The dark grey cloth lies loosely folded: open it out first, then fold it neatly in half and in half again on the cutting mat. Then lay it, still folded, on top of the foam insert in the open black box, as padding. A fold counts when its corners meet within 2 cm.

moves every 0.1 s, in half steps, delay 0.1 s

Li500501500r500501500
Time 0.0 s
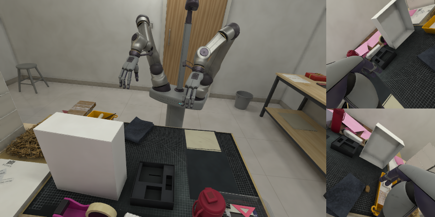C530 R459597482500600500465500406106t516488636i528615637m506616638r482616634 L539604452501600500536499593106t517512636i528385637m506384638r482384634

R507516496t500506501i499494501m500494500r501494500 L517506486500496500500t500494501i499506501m500506500r501506500
R518540493499500501500t500511501i499489501m500488500r501488500 L541518465500488500500t500489501i499511501m500512500r501512500
R530562487496502501500t500512501i499487500m500488500r501488500 L562528444500480500500t500488501i499513500m500512500r501512500
R535578485496502501500t500512500i499490500m500488500r501489500 L578532431500476500500t500488500i499511500m500512500r501512500
R540588483496500501500t500511500i499490500m500488500r501489500 L587534423499476501500t500489500i499510500m500512500r501512500
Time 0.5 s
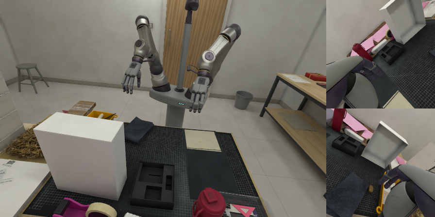C530 R463607480498600498464498407087t517500637i527602638m505604638r483604634 L549609443501600501526499597087t517500637i527398638m506396638r483396634

R544592485493500501500t500511500i499489500m500488500r501489500 L589536420499474501500t500489500i499512500m500512500r501512500
R544588485t500511500i499490500m500488500r501489500 L592538420499472499500t500489500i499511500m500512500r501512500
R538576485494500500500t500510500i499490500m500495500r501490500 L591538421499474499500t500490500i499509500m500505500r500505500
R531566486494502500500t500502500i500496500m500495500r500495500 L587534423497474500500t500498500m500505500r500505500
R525556489t500502500i500496500m500496500r500497500 L581532428497476500500t500498500m500503500
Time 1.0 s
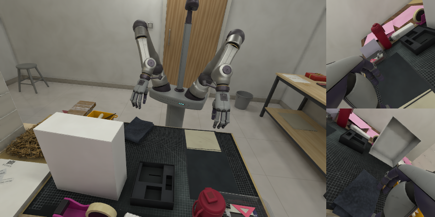C530 R474630476497600494464493407055t517516637i526587638m506588638r485587634 L574619422500600501501499600055t517484637i526414638m505412638r485412634

R521548490497500500500t500499500m500499500 L574528432499478499500t500501500i500502500m500501500
R518538493497500500500t500509499i499493499m500498499 L562524444499480499500t500492499i500506499m500502499
R513524496t500502500i500499500m500499500 L550520454499484499500t500498500i500500499m500501500
Rt500506499i500497499m500497499 L541514462499488499500t500494499i500502499m500503499
R500502500t500498500i500503500m500500501 L527508476t500502500i500497500m500501500
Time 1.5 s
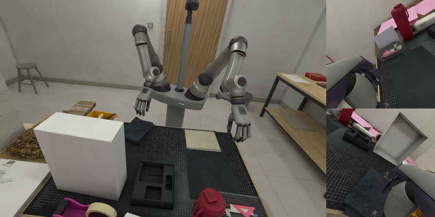C530 R479640474497600492463491408047t517520637i525582638m505585638r485586634 L592627406500600501483499599048t517480637i525418637m505415638r485414634

L510502490497498500500
Rm500501500 Lm500499501
L500500500500500500500
hold
hold
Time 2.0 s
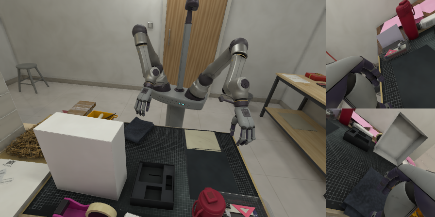C530 R479640474497600492463491407050t517519637i525584638m505585638r485586634 L594628404500600500481500598050t517482637i525416638m506415638r485414634

R499504499
R497526500
R497552503500498500500
R497560503
R499554501
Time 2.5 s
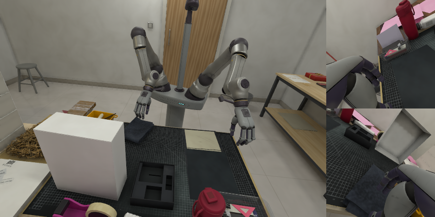C530 R479648474497600492464491407050t517519637i525584638m506585638r485586634 L594628404500600500481500598050t517482637i525416638m506415638r485414634

R500542500
R500532500
R500518500
R500506500
hold
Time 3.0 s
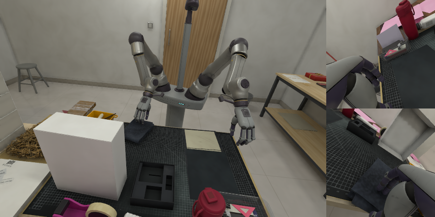C530 R479656474497600492464491407050t517519637i525584638m505585638r485586634 L594628404500600500481500598050t517482637i525416638m506415638r485414634

hold
R500500500
R500504500
R500510500
R500512500
R500512500
R500512500
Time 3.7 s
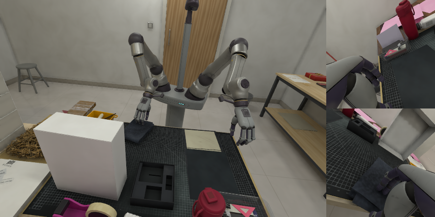C530 R479658474497600492464491407050t517519637i525584638m505585637r485586634 L594628404500600500481500598050t517482637i525416638m506415638r485414634

R500512500
R500500500
Rm500500501
hold
hold
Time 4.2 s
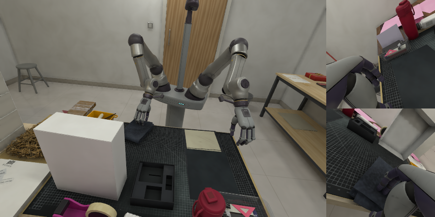C530 R479659474497600492464491407050t517519637i525584638m505585638r485586634 L594628404500600500481500598050t517482637i525416638m506415638r485414634

R500500500
hold
Rt500502500i500499500m500498500r500498500
Rt500505500i500495500m500494500r500495500
R499500499r500495500
R497502497499500499500t500504500i500495500m500494499r500494500
R497502494t500504500i500495500m500494499r501494500
R497500494i500495500m500494500r501494500
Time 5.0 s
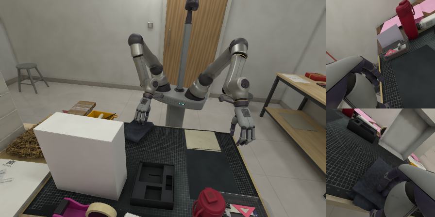C530 R478659474497600491464491407041t517523637i525580638m506580638r486580634 L594628404500600500481500598050t517482637i525416638m506415638r485414634

R497500494503500500500t500504500i500495500m500495500r501494500
R496500493507500499500t500504500i500495500m500495500r501494500
R497498492510500496500t500504500i500495500m500494500r501494500
R497496492514500494500t500504500i500495500m500495500r501494500
R496498490517500494500t500505500i500495500m500494500r501494500
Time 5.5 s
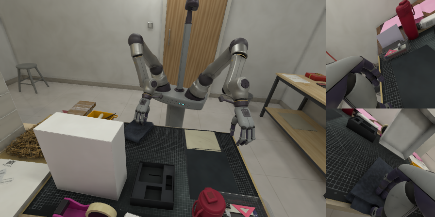C530 R478658472499600496464495407028t517528637i524573638m506572638r486571634 L594628404500600500481500598050t517482637i525416638m506415638r485414634

R496498490518500493500t500505500i500495500m500494500r501494500
R496498490518500493500t500505500i499495500m500494500r501494500
R496498490517500494500t500505500i499495500m500494500r501494499
R497500492516500493500t500505500i499494500m500494499r501494499
R500500494511500494500t499505500i499494500m500494499r501494500
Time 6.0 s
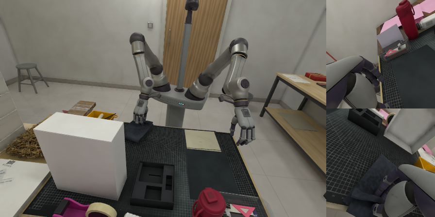C530 R477658470505599512464513408013t517535637i524565638m505564638r487561634 L594628404500600500481500598050t517482637i525416638m506415638r485414634

Rt499505500i499494500m500494500
R499500499503500500500t500505500i499494500m500495500r500495500
Rt500506500i499494499m500495500
R500502500t500507499i499493498m500494499
Ri500495498m500497499
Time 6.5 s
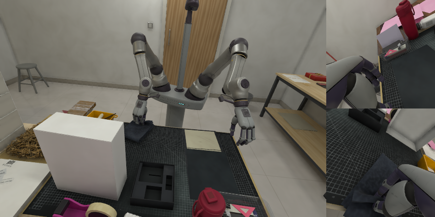C530 R476658469508598518465520408002t516539638i523558639m506557639r488553634 L594628404500600500481500598050t517482637i525416638m505415638r485414634

Rt502522492i499486495m500493496
R500498500499500501500t504534485i498479491m500489494
R499476496490500504500t505540480i498475488m500487492
R496448490482500507500m500487493
R493436487477500508500
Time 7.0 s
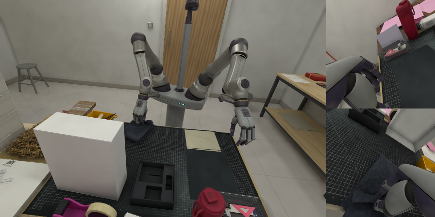C530 R476656469506599515465516408000t516541638i523556638m506556639r488553634 L594628404500600500481500598050t517482637i525416638m506415638r485414634

R496442487479500507500
R497462492486500506500
hold
hold
hold
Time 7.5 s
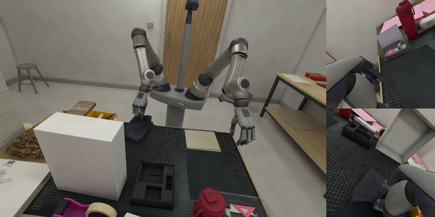C530 R475644466500600500464500407000t516542637i523557639m505556639r488553634 L594628404500600500481500598050t517482637i525416638m505415638r485414634

R504518516497500500500
R511536531
R514542534496502501500
R513540533492502503500
R508534525486500506500
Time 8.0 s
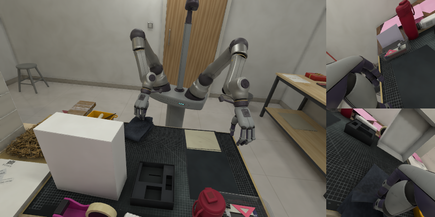C530 R477650471499600498464498407000t516542637i523557639m505556639r488553634 L594628404500600500481500598050t517482637i525416638m505415638r485414634

R507528516484500507500
R504516507490500504500t505538481
R501506501
hold
hold
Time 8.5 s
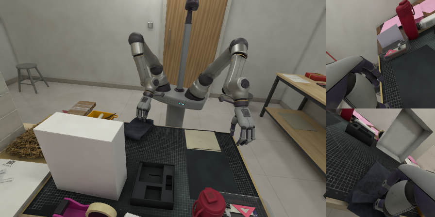C530 R478656474495599488464487408000t516542637i523557639m506556639r488553634 L594628404500600500481500598050t517482637i525416638m506415638r485414634

hold
R501500501t505537482i498476489
R501500504t503524489i499487494m500497496r499508501
Rt501498498i501510500m500515500r498518502
R500498503t500478500i502522501m500526500r497531502
Rt500473500i502526499m500523500r498521499
R503500503m500515499r499510498
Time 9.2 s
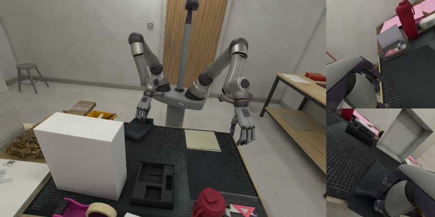C530 R479656475495599488464487408025t517532637i524572640m506575639r486577636 L594628404500600500481500598050t517482637i525416638m506415638r485414634

R503500503t500491500i501508499r500505498
R501500504t500499500
R500500503499500501500
R500500503
hold
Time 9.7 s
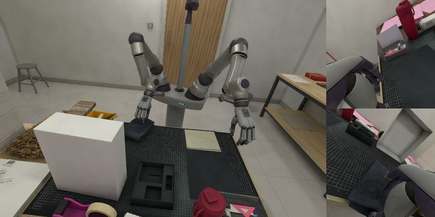C530 R479656476495599487464486408051t516518637i526585638m506585638r485585634 L594628404500600500481500598050t517482637i525416638m505415638r485414634

R501500501
R501500501
hold
hold
R504504507499498499500
R507508513
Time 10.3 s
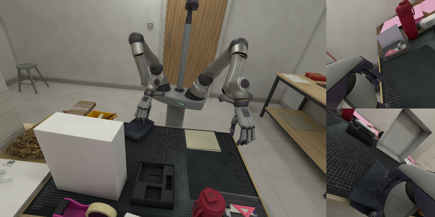C530 R479656476495599487464486408050t517518637i526585638m506585638r485585634 L594628404500600500481500598050t517482637i525416638m506415638r485414634

hold
hold
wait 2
R501504501
R501508501
R500512500
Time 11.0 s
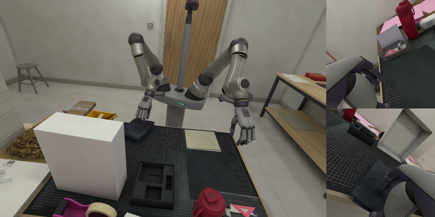C530 R480657478496599487465486408050t517518637i526585638m505585638r485585634 L594628404500600500481500598050t517482637i525416638m505415638r485414634

R497512500
R499512501
R500512500
R500500500
hold
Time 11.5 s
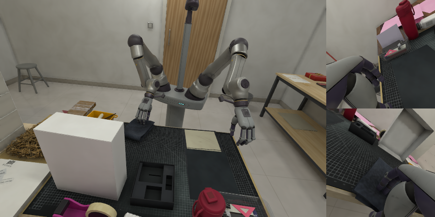C530 R480660478495599486465486408050t517518637i526585638m505585638r485585634 L594628404500600500481500598050t517482637i525416638m506415638r485414634

Ri500500499
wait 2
Ri500499500
Rt500501500m500499500r500499500
R499500499t500505500i500496500m500495500r500495500
R499500496499502501500
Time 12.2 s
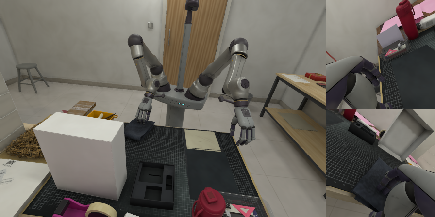C530 R480659478496599487465486408050t517518637i526585638m506585638r485585634 L594628404500600500481500598050t517482637i525416638m506415638r485414634

R497500494497502503500t500504500i500496500m500495500r500495500
R497502494497500503500t500504500i500496500m500495500r500495500
R497502494497500503500m500495500r500495500
R497500494496500501500t500503500i500497500m500495500r500495500
R497500494500500500500t500503500i500497500m500495500r500495500
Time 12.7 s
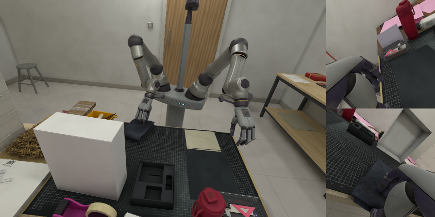C530 R479659476493599484464483408037t517525637i525579637m505577638r486577634 L594628404500600500481500598050t517482637i525416638m506415638r485414634

R497498494504500499500t500504500i500497500m500495500r500495500
R497498492508500497500t500504500i500497500m500495500r500495500
R496498493514500494500t500504500i500497501m500495500r500495500
R496496490520500492500t500504500i500497501m500495500r500495500
R494494489524502490500t500504500i500497500m500495500r500495500
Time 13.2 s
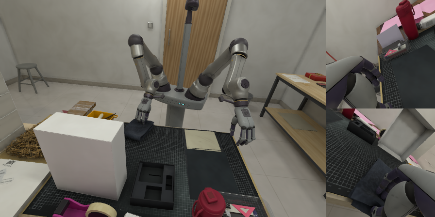C530 R479659475496599490464489407026t517529637i524573638m506571638r487569634 L594628404500600500481500598050t517482637i525416638m505415638r485414634

R494496489527502490500t500504500i499495500m500495500r500495500
R496496487528500489500t500504500i500495500m500495500r500495500
R497496489524500490500t500504500m500494500r500495500
R500498494516500493500t499505500i500495500m500494500r500495500
R500500500508500497500t499505500i500495500m500494500r500495500
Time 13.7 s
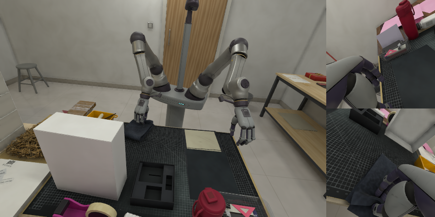C530 R478657472505599514464515408013t517535637i524567638m506563638r487562634 L594628404500600500481500598050t517482637i525416638m506415638r485414634

R500500500t500505500i500495500m500494500r500495500
Rt500505500i499494500m500494499r500495500
Rt500506500i499494500m500493499r500496500
Rt500507499i499493499
Rt500503499i499492499m500497498
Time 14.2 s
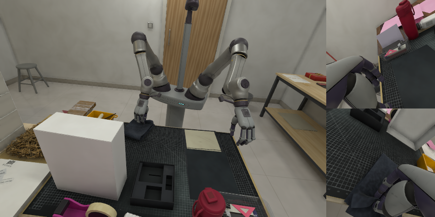C530 R478657472507598518464519409004t517539638i523560639m505558640r488554634 L594628404500600500481500598050t517482637i525416638m505415638r485414634

R499480496493500501500t500508498i500495498m500495497r500499500
R496452490482500507500t501522492i499488495m500490495
R494438489476500510500t503535485i498481491m500487493
R496442487479500510500t505541480i498477488m500484491
R497460492486500506500i498477489
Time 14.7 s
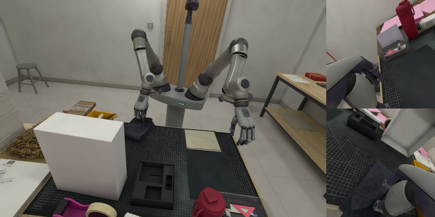C530 R477649470502600506464507407001t517540638i523558639m506557640r488553634 L594628404500600500481500598050t517482637i525416638m506415638r485414634

hold
hold
hold
hold
R503470486500496506500
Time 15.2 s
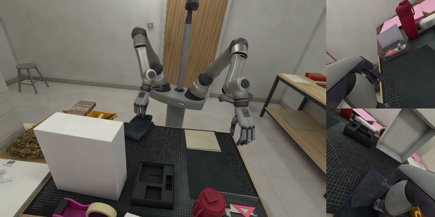C530 R477644469500600500464500407000t517541637i523559639m505558640r488552634 L594628404500600500481500598050t517482637i525416638m506415638r485414634

R507436470499492510500
R511416460499490510500
R510410456497490508500
R510406456497488506500
R510404456496488501500
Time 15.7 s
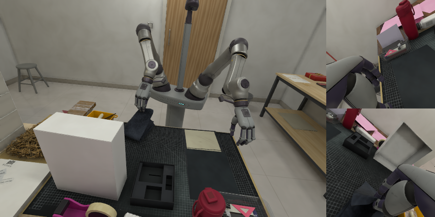C530 R478625460493600498471496404000t517541637i523559639m506558640r488552634 L594628404500600500481500598050t517482637i525416638m506415638r485414634

R514404458494488497500
R516406459494486494500
R521412465494480491500
R524420470493474490500
R526430477490470490500
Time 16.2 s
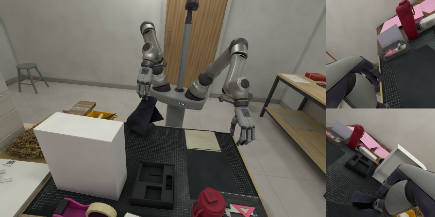C530 R483599449499600493486493401000t518542637i523559639m506557640r488552634 L594628404500600500481500598050t517482637i525416638m505415638r485414634

R526438483487468490500
R528444486484468490500
R530450487482468490500
R530454490480470491500t503538481
R531454492479470493500
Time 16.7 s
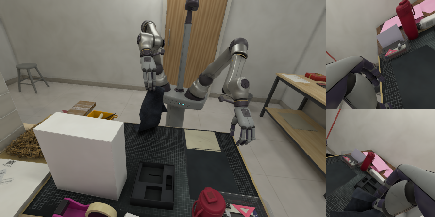C530 R492583444512597480514479403000t518542637i523560639m506557640r488552634 L594628404500600500481500598050t517482637i525416638m505415638r485414634

R533460493477472494500
R535462493475474494500m500485492
R538466493473476496500
R540470492472478497500
R542474492470480496500
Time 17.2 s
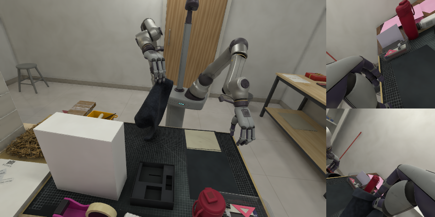C530 R502572441523590462535456417000t519543637i523560639m506557640r488552634 L594628404500600500481500598050t517482637i525416638m505415638r485414634

R545478492472482494500
R548480489476480490500
R552482485480474486500
R557486483480470483500
R559490483482470482500
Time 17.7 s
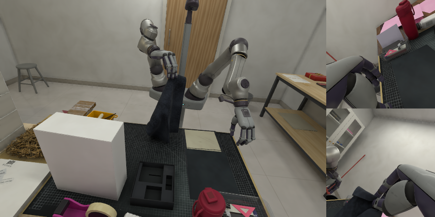C530 R516565437539576449545435439000t520543637i523561639m505556640r488552634 L594628404500600500481500598050t517482637i525416638m505415638r485414634

R564494482483470483500
R565498480483470483500
R568500480482470482500
R568500480482472482500
R568502480483472483500
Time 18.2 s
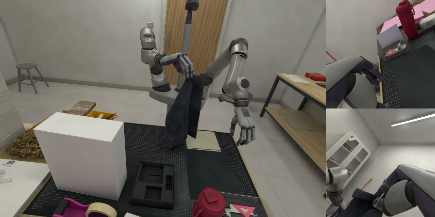C530 R535562432564559451547420464000t520544637i523561640m506556639r488552634 L594627404500600500481500598050t517482637i525416638m506415638r485414634

R564502482484474484500
R555502485487478487500
R544500487490482490500
R524500493493490493500
hold
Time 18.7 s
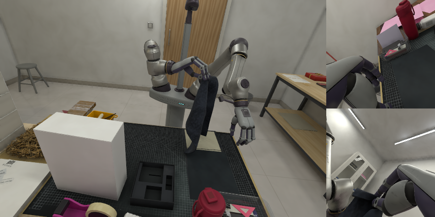C530 R551562428579546460543411483000t521544637i523562640m505556639r488552634 L594628404500600500481500598050t517482637i525416638m505415638r485414634

hold
hold
hold
hold
hold
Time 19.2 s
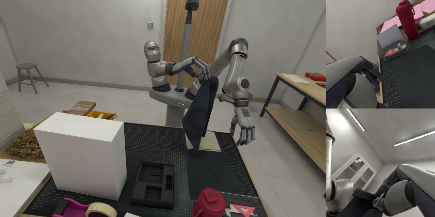C530 R551562428580545459542411484000t521544637i523562640m506556639r488552634 L594628404500600500481500598050t517482637i525416638m506415638r485414634

hold
hold
hold
hold
hold
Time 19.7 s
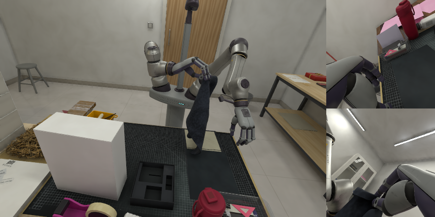C530 R551562428580545459542411484000t521544637i523562640m506556639r488552634 L594628404500600500481500598050t517482637i525416638m506415638r485414634

hold
hold
hold
hold
hold
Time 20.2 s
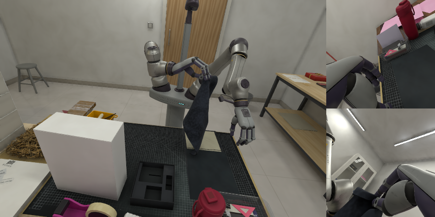C530 R551562428580545459542411484000t521544637i523562640m506556639r488552634 L594628404500600500481500598050t517482637i525416638m505415638r485414634

hold
hold
hold
hold
hold
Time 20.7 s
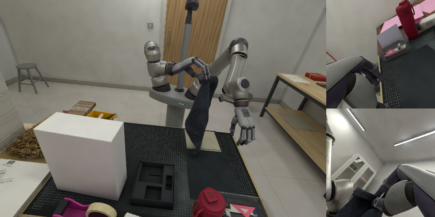C530 R551562428580545459542411484000t521544637i523562640m506556639r488552634 L594628404500600500481500598050t517482637i525416638m506415638r485414634

hold
hold
hold
hold
hold
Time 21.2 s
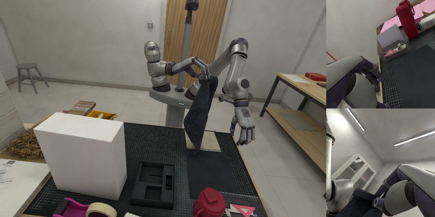C530 R551562428580545459542411484000t521544637i523562640m506556639r488552634 L594628404500600500481500598050t517482637i525416638m505415638r485414634

hold
hold
hold
hold
hold
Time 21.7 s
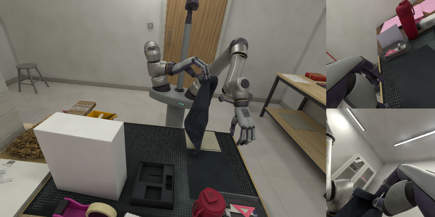C530 R551562428580545459542411484000t521544637i523562640m505556639r488552634 L594628404500600500481500598050t517482637i525416638m505415638r485414634

hold
hold
hold
hold
hold
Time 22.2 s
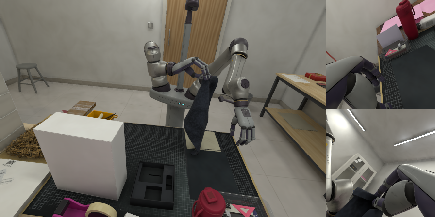C530 R551562428580545459542411484000t521544637i523562640m505556639r488552634 L594628404500600500481500598050t517482637i525416638m506415638r485414634

R484530504500494497500
R469562508500490494500
R455582511499490493500
R448584515499490496500
R442578515501492507500
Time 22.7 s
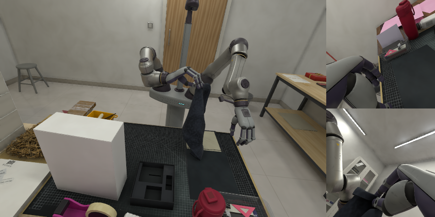C530 R544575431583542464540409487000t521544637i523562640m506556639r488552634 L594628404500600500481500598050t517482637i525416638m505415638r485414634

R441570517506496517500
R433566518506498520500
R428570518506498520500
R428570518506498520500
R429570520506498520500
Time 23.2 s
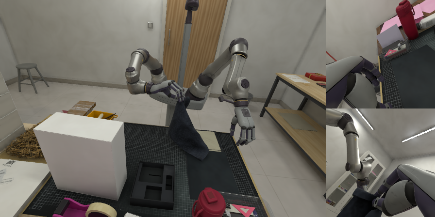C530 R525595435577555468553417485000t521544637i523562640m506556639r488552634 L594628404500600500481500598050t517482637i525416638m505415638r485414634

R428572518506500520500
R429570517506500520500
R428570518507498521500
R429570520506498520500
R428570518506500520500
